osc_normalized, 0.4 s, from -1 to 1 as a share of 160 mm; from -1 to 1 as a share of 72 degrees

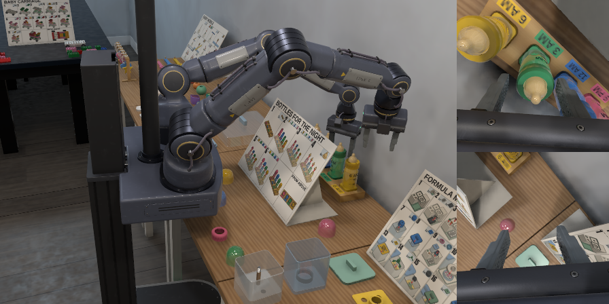R 595 -222 325, 13 26 -96, 89 -45 0, 62. L 643 96 135, 0 0 -100, -70 71 0, 63. Base. Camera -95 -1354 954, 20 86 -47, 98 -21 3

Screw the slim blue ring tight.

[0.000, 0.000, 0.000, 0.000, 0.000, 0.000, -0.13, -0.020, 0.000, 0.240, 0.000, -0.001, 0.142, -0.14, 0.000, 0.000, 0.000]
